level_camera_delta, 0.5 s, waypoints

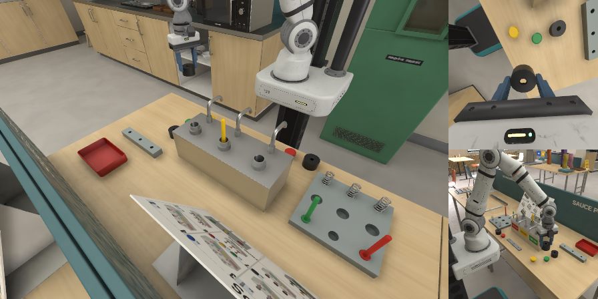R -154 327 824, 0 100 0, -84 0 -55, 53. Base. Camera 556, -1 70 72, 100 2 0

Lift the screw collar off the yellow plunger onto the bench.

R500635501500542500490 B500500500
